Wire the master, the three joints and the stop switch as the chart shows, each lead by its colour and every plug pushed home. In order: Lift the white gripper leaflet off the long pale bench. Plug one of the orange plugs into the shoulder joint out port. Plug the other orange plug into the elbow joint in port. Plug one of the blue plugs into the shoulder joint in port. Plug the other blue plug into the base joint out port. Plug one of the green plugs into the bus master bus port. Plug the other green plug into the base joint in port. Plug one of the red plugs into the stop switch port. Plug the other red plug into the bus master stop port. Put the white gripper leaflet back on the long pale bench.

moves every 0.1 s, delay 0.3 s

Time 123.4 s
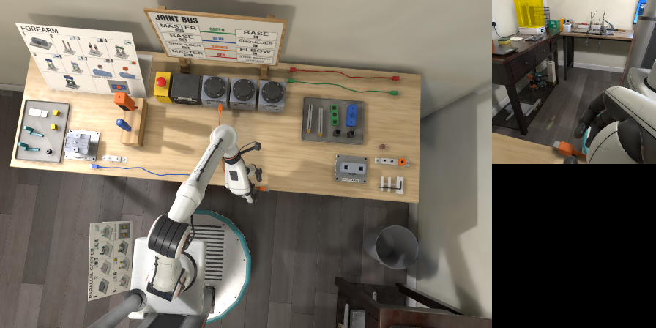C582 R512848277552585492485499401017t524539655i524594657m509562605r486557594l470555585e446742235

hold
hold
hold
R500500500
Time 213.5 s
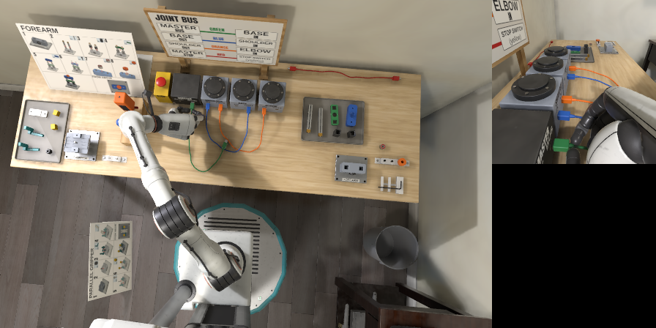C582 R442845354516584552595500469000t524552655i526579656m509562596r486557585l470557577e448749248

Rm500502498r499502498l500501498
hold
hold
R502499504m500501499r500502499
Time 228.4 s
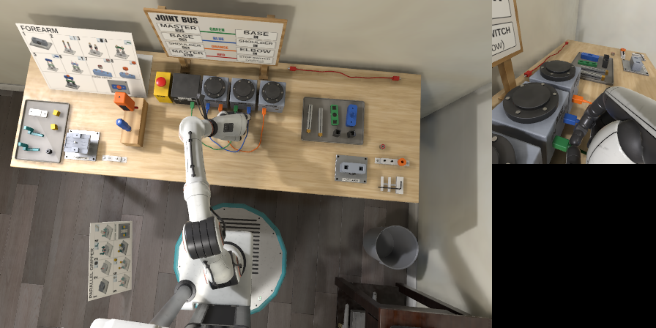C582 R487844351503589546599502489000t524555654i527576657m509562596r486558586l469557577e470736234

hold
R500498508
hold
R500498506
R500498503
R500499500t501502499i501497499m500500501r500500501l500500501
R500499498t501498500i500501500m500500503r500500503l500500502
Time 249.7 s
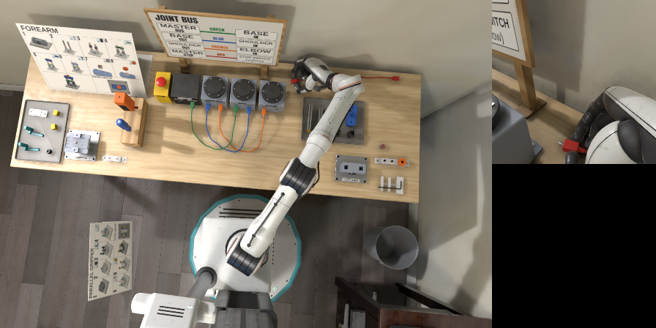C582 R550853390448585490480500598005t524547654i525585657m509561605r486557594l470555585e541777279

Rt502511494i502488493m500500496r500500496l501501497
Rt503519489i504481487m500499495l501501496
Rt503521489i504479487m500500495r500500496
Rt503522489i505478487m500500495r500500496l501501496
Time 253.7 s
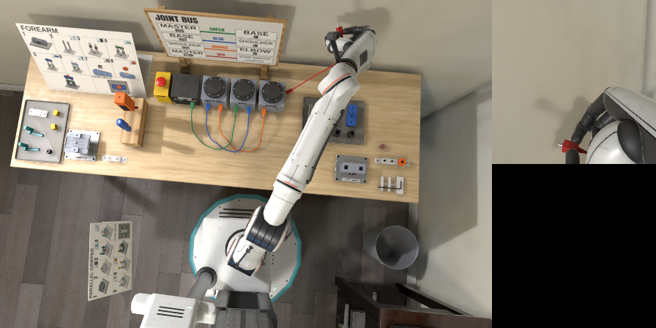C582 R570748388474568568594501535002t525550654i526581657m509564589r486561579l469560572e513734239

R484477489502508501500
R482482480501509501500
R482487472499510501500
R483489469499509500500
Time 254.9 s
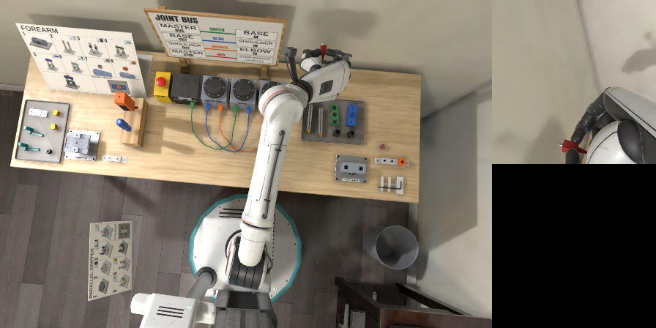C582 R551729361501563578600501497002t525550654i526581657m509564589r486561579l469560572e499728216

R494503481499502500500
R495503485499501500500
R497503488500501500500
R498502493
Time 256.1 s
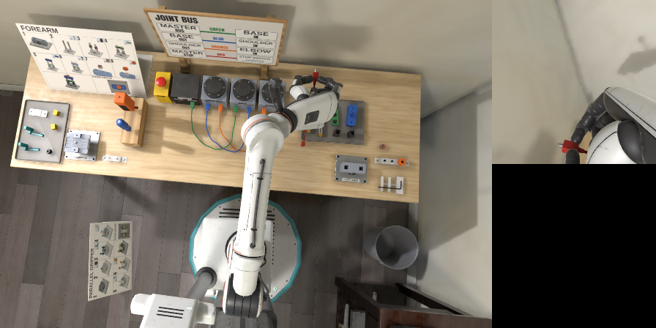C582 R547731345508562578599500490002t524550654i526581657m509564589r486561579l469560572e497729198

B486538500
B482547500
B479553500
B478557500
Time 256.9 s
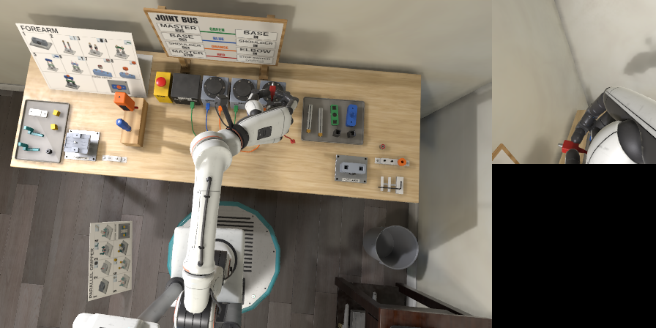C582 R513731334508562578599500490002t524550654i526581657m509564589r486561579l469560572e467729188

B482547500
B485538500
B489529500
B494517500
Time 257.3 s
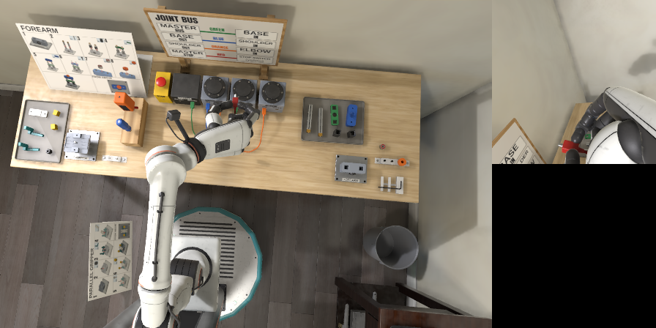C582 R491731327508562578599500490002t524550654i526581657m509564589r486561579l469560572e441729180

hold
hold
hold
hold
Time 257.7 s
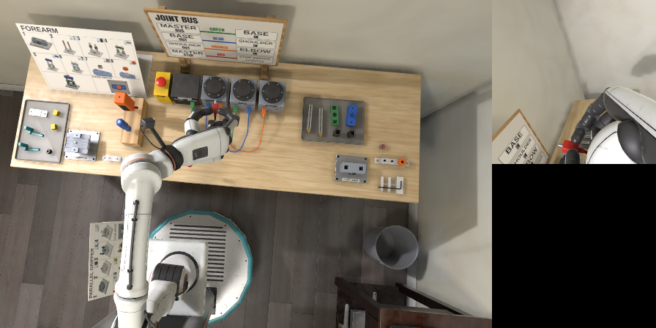C582 R477731322508562578599500489002t524550654i526581657m509564589r486561579l469560572e428729175

hold
hold
hold
hold
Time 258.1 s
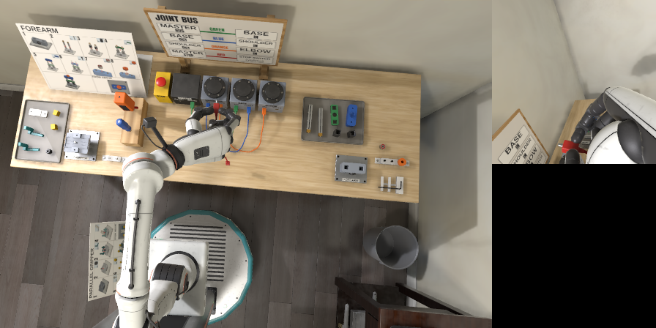C582 R478731322508562578599500490002t524550654i526581657m509564589r486561579l469560572e428729175

hold
hold
hold
hold
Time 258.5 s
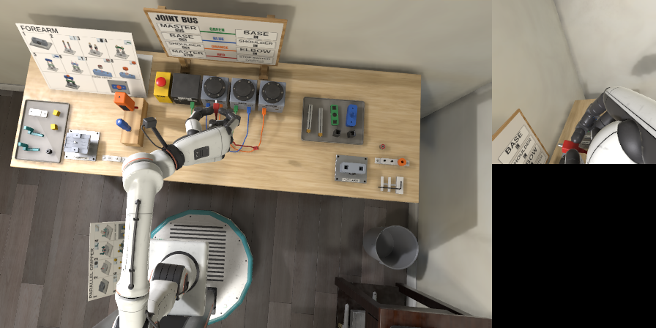C582 R478731322508562578599500490002t524550654i526581657m509564589r486561579l469560572e428729175

hold
hold
hold
hold
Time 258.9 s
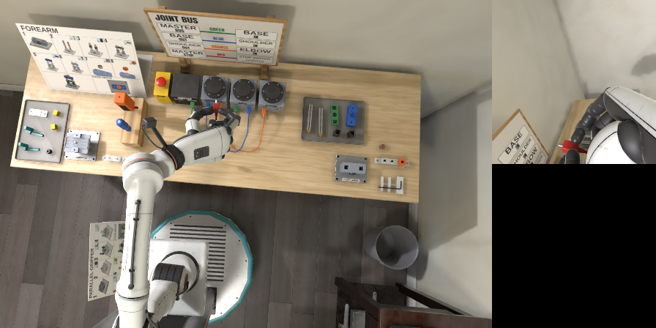C582 R478731322508562578599500490002t524550654i526581657m509564589r486561579l469560572e428729175

hold
hold
hold
hold
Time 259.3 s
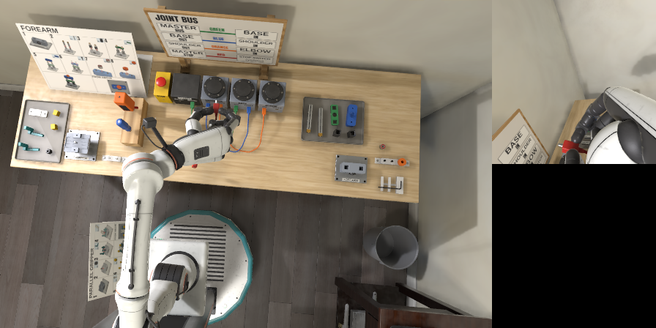C582 R478731322508562578599500490002t524550654i526581657m509564589r486561579l469560572e428729175

hold
hold
hold
hold
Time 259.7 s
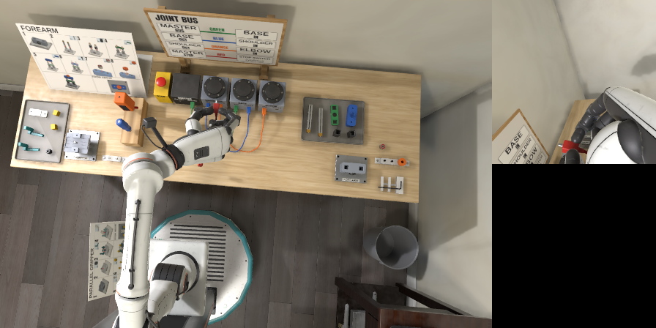C582 R478731322508562578599500490002t524550654i526581657m509564589r486561579l469560572e428729175

hold
hold
hold
hold
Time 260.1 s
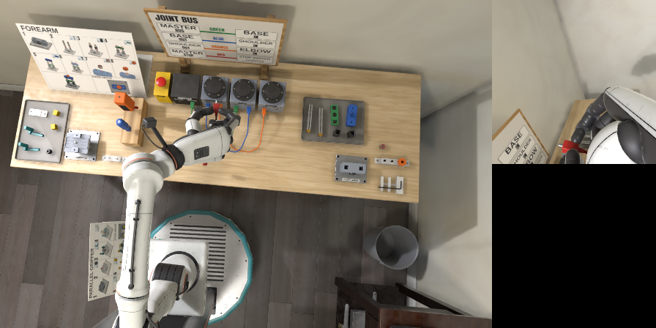C582 R478731322508562578599500490002t524550654i526581657m509564589r486561579l469560572e428729175

hold
hold
hold
hold
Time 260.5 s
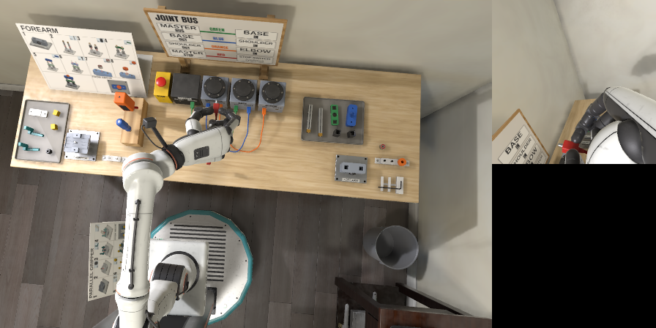C582 R478731322508562578599500490002t524550654i526581657m509564589r486561579l469560572e428729175

hold
hold
hold
hold
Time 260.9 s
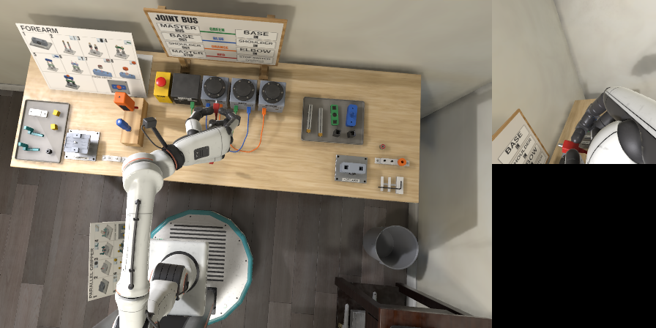C582 R478731322508562578599500490002t524550654i526581657m509564589r486561579l469560572e428729175

hold
hold
hold
hold
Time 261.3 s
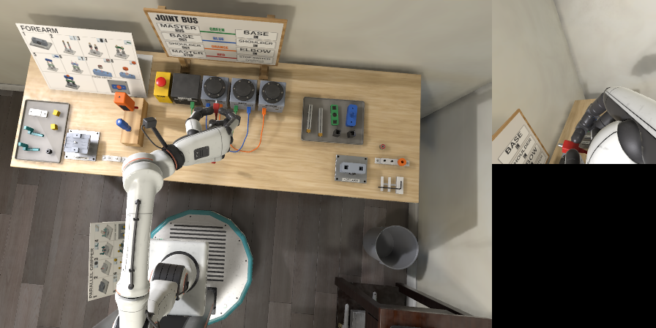C582 R478731322508562578599500490002t524550654i526581657m509564589r486561579l469560572e428729175

hold
hold
hold
hold
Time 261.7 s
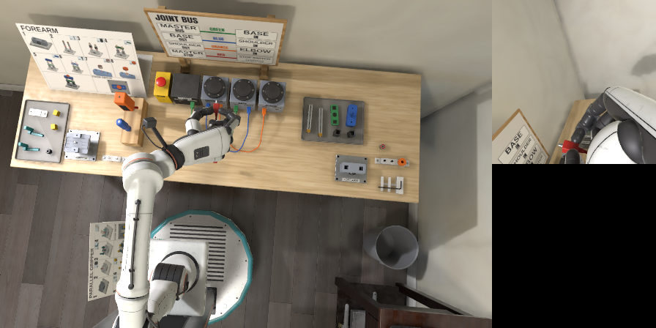C582 R478731322508562578599500490002t524550654i526581657m509564589r486561579l469560572e428729175

hold
hold
hold
hold
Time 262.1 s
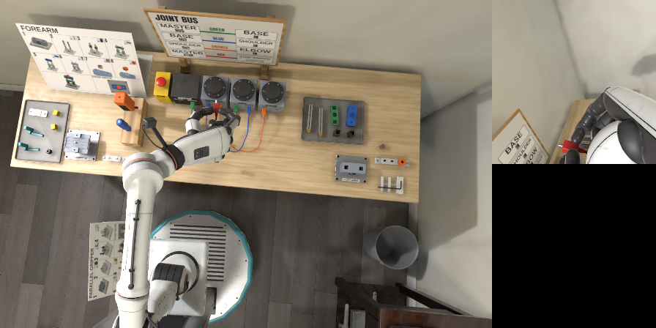C582 R478731322508562578599500490002t524550654i526581657m509564589r486561579l469560572e428729175

hold
hold
hold
hold
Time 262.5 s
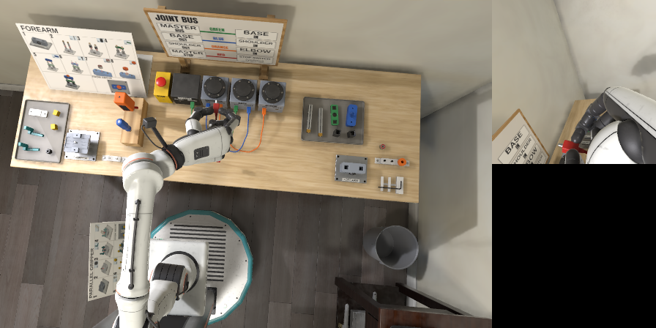C582 R478731322508562578599500490002t524550654i526581657m509564589r486561579l469560572e428729175

hold
hold
hold
hold
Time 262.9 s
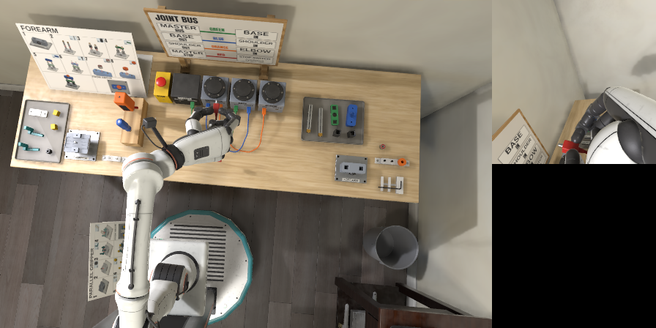C582 R478731322508562578599500490002t524550654i526581657m509564589r486561579l469560572e428729175

hold
hold
hold
hold
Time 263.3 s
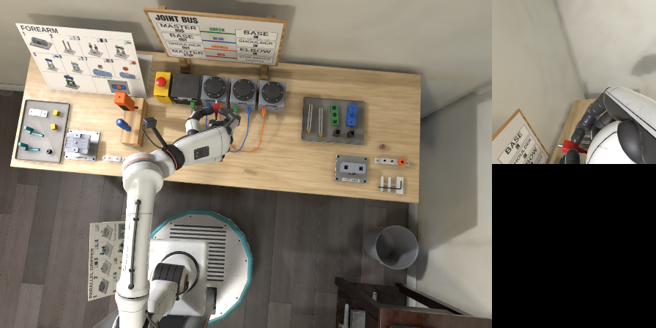C582 R478731322508562578599500490002t524550654i526581657m509564589r486561579l469560572e428729175

hold
R499505497
R498510495499501500500
R498512494499501501500
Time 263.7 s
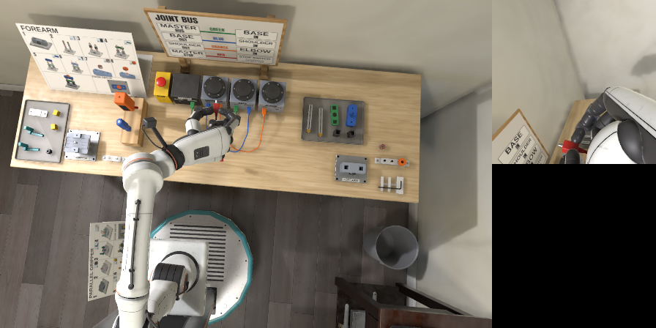C582 R478731322508562578599500490002t524550654i526581657m509564589r486561579l469560572e428729175

R499510495499501501500
R500506496
R499504497
R499508496499501500500
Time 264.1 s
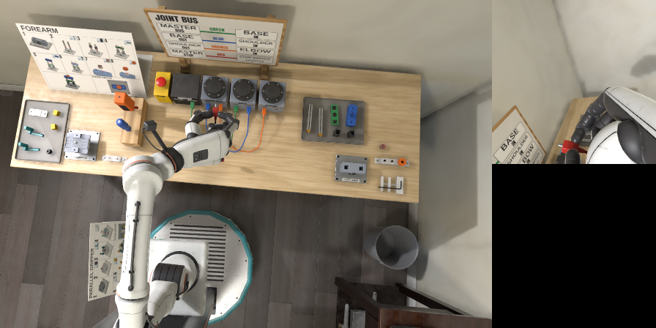C582 R477735321508563578599501489002t524550654i526581657m509564589r486561579l469560572e428730173

R498513495498501501500
R498514494
R498513494
R499509496499501500500
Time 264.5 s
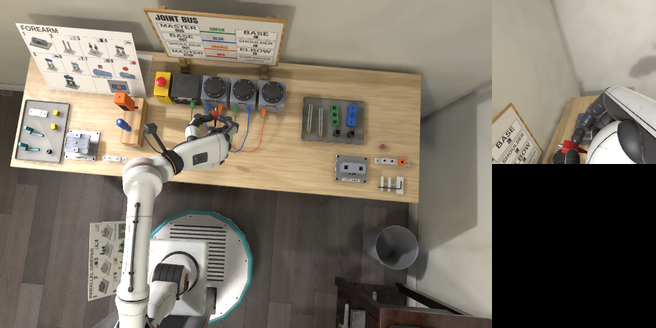C582 R477739319509564577599501487002t524550654i526581657m509564589r486561579l469560572e428730172

R500506498
R500506499
R500506499
R500505499
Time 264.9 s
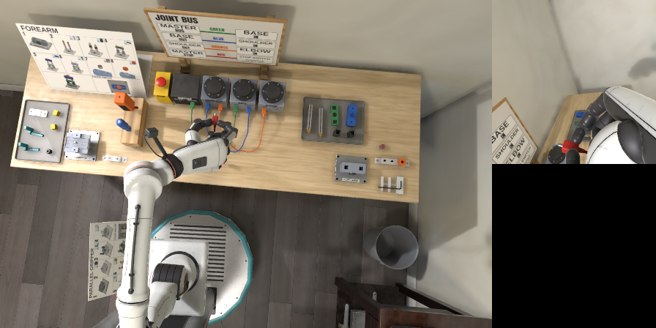C582 R476743317509564576599501487002t524550654i526581657m509564589r486561579l469560572e428730169

R500504499
R500505499
R500506499
R500505500
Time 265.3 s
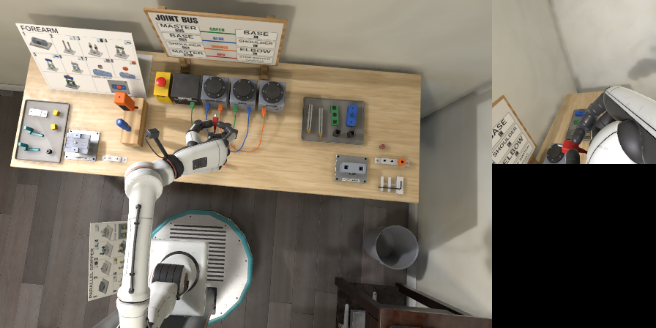C582 R476746317510565576599501486002t524550654i526581657m509564589r486561579l469560572e428731169

R500505500
R500506500
R499507500500500501500
R496509501499500502500
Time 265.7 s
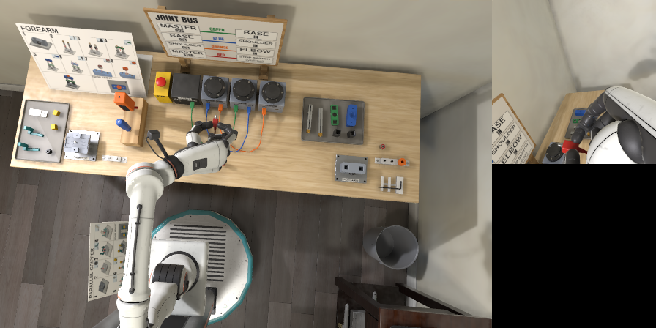C582 R476748317510565576599501486002t524550654i526581657m509564589r486561579l469560572e428731168

R492512503498500504500
R490514504498499505500
R490514504498499505500
R489516503498499505500
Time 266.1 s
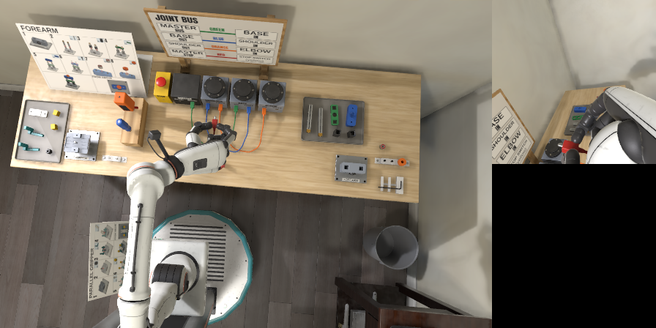C582 R475752317509565575599502486002t524550654i526581657m509564589r486561579l469560572e428731168

R486519504498499506500
R481524507497498508500
R475530509496498510500
R472533510495498511500
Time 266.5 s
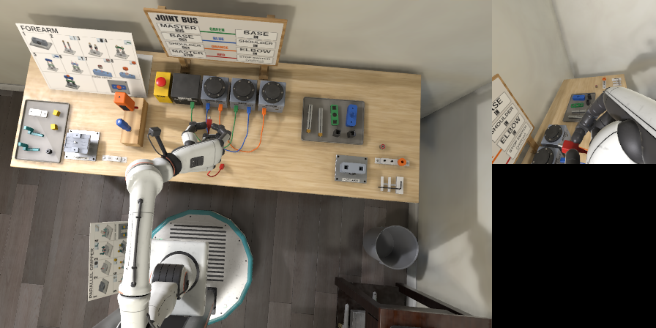C582 R469759319502568573599510487002t524550654i526581657m509564589r486561579l469560572e429730170

R471534510495498511500
R471535511495498510500
R470537511495498509500
R467540511495498508500
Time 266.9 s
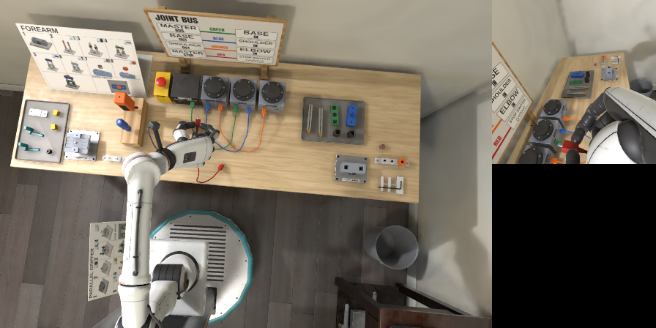C582 R457773322491572569596524488002t524550654i526581657m509564589r486561579l469560572e430729174

R465543511495498508500
R465546512495498507500
R466547514496498506500
R468547514497498505500
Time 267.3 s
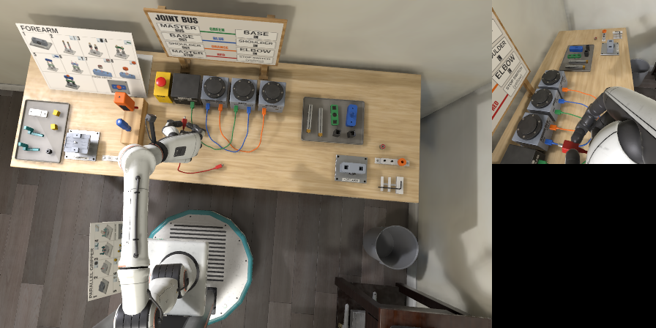C582 R444788327481575564593534488002t524550654i526581657m509564589r486561579l469560572e430728182

R471545514497498503500
R473542514497498502500
R476540513
R479537512499499501500
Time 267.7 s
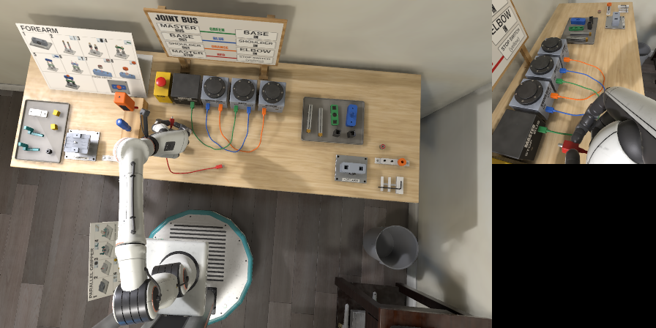C582 R427811333473577558590541487002t524550654i526581657m509564589r486561579l469560572e429728194

R480534511
R485528511
R489523510
R492519509
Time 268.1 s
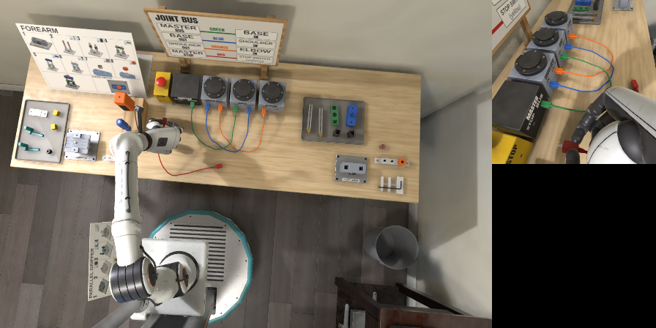C582 R416829339472579555590542486002t524550654i526581657m509564589r486561579l469560572e426730208

R494516507
R496513505
R497509504
R499504502
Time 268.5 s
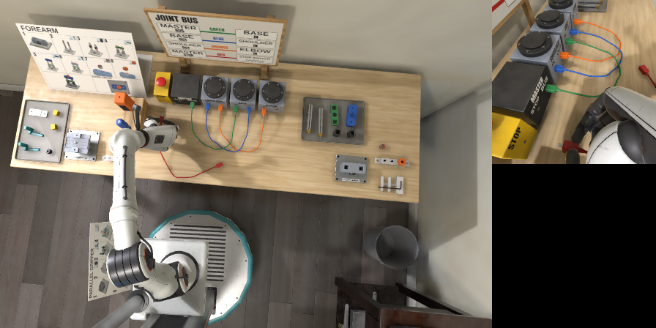C582 R411840343472579555590542487002t524550654i526581657m509564589r486561579l469560572e423733217

R500500500
hold
hold
hold
